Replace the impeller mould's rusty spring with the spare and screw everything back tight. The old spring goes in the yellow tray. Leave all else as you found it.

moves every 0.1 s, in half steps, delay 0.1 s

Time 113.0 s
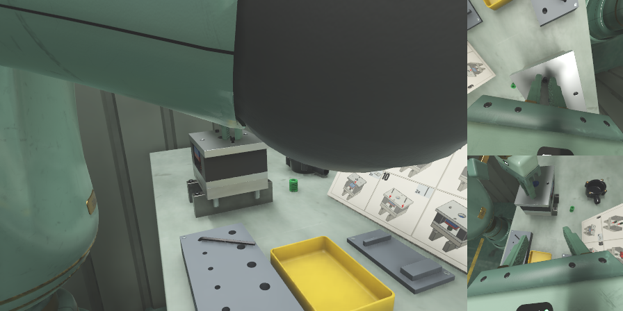C516 R531511357458570557581500559069e511495272 L498530388500600500408500538016e465472453

L498500499500606500500
L499500497501604498500
L501500498501604498500
L500500500500606500500e500542494
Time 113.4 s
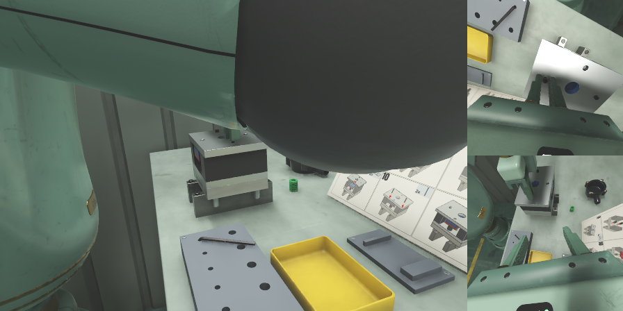C516 R532511357458570557581500559069e511495272 L498530388500600500473500596016e465481452

L498500499500606500500
L498500499500604500500
L499498502500604500500
L500498500500606500500
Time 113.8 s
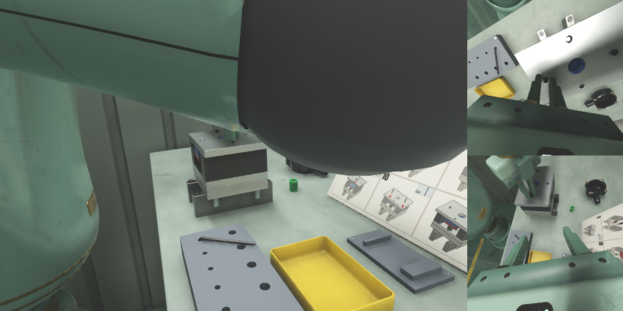C516 R532511357458570557581500559069e511495272 L498530388500600500542500591016e465488451

L498500499501606498500e498542487
L498500499501606498500
L498500499500604500500
L500500500500592500500
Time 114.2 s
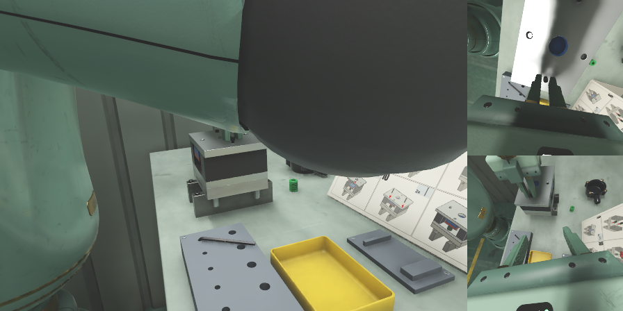C516 R532511357458570557581500559069e511495272 L498530388500600500595500532016e464496449

L500500500500572500500
L498498499500546500500
L498498499
hold
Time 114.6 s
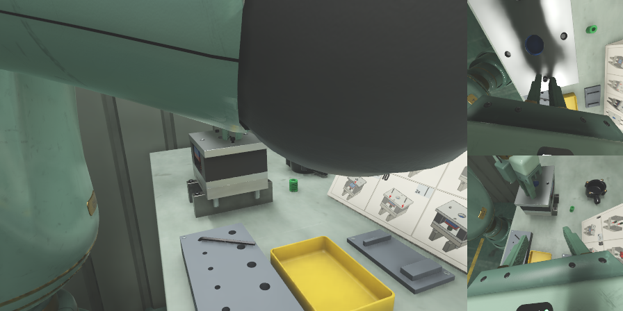C516 R532511357458570557581500559069e511495272 L498530388500600499597500478016e464501447

L498500499502500501500
hold
hold
L499498502498500499484
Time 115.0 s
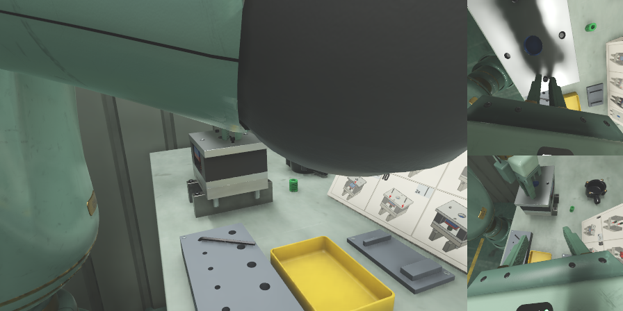C516 R532511357458570557581500559069e511495272 L498530388500600500597500476016e464500447

hold
hold
hold
L498500499502488501500e501502496
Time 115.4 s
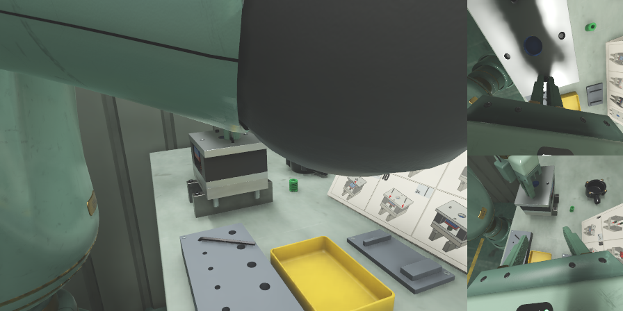C516 R532511357458570557581500559069e511495272 L498530388500600499597500476008e464501447

L498500499502466501500
L499500497500440500500
L498500499500414500500
L498500499500400500500
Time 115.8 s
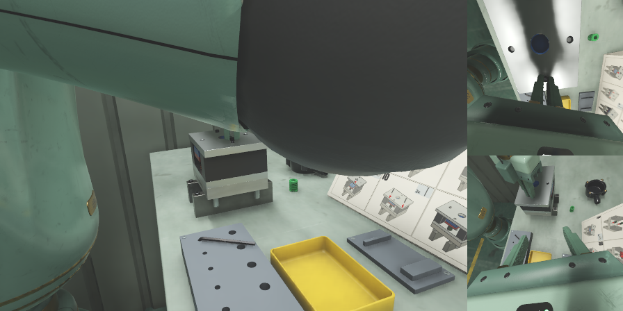C516 R532511357458570557581500559069e511495272 L498530388500600500600500501008e464499447

L498500499500396500500e502470513
L498500499498394499500
L498500499500394500500
L498500499500396500500
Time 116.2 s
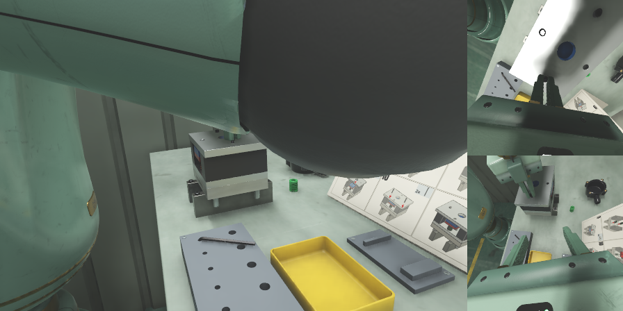C516 R532511357458570557581500559069e511495272 L498530388500600500570500572008e465491450

L498500499500396500500
L498500499500396500500e501468504
L498500499500394500500
L498500499500394500500
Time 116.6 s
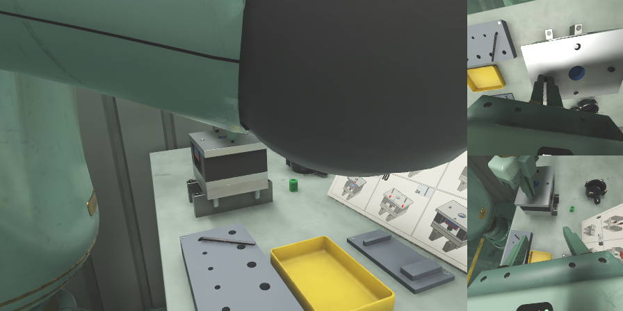C516 R532511357458570557581500559069e511495272 L498530388500600500487500599008e465481452

L498500499500396500500
L498500499500396500500
L497500497500394500500
L497500497500394500500e501470498
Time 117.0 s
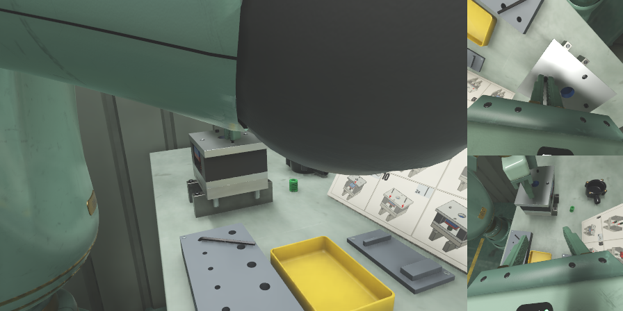C516 R532511357458570557581500559069e511495272 L498530388500600500426500567008e465474453

L497500497500396500500
L497500497499396502500
L499500497498396499500
L499500497498394499500
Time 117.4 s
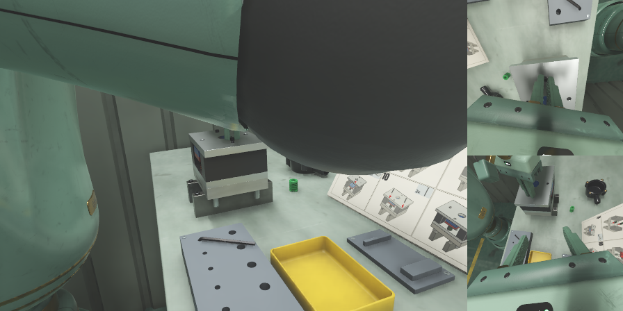C516 R532511357458570557581500559069e511495272 L498530388500600501400500493008e465467452

L499500497500394500500
L499498497500396500500
L499498497500396500500
L499498497498396499500
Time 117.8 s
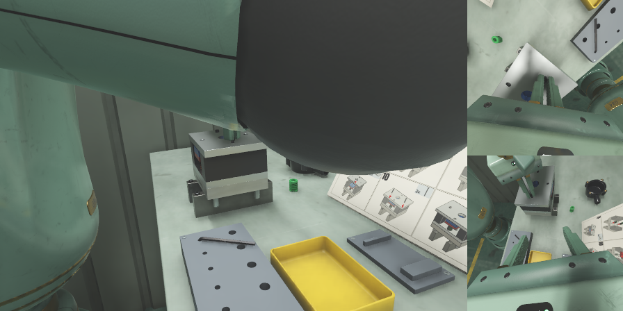C516 R532511357458570557581500559069e511495272 L498530388500600501444501417008e464456450

L499498497498394499500
L499498497500394500500
L499498497500394500500
L499498497500396500500
